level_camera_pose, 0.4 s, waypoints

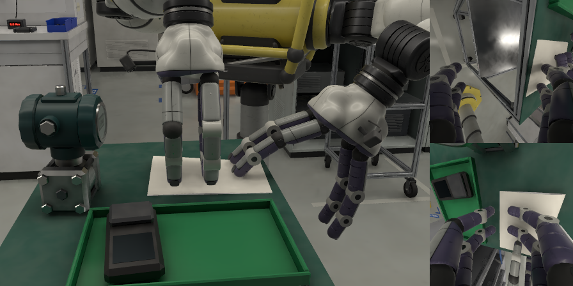R -37 301 679, 3 94 -33, -7 33 94, 32, tips 29 -29 234, 29 29 234, -29 29 234, -29 -29 235. L 143 388 770, -59 81 -4, -80 -59 -6, 202, tips 29 117 234, 29 -117 235, -29 -117 235, -29 117 235. Camera 1309, 0 35 94, 100 0 0
R491575420503594467493533594032t500500500i500500500m500500500r500500500 L536597442441581496420441494202t500500500i500500500m500500500r500500500

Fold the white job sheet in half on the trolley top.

R488571429503594465492535593032t500501500i500501501m500501501 Lt500500501r500499500
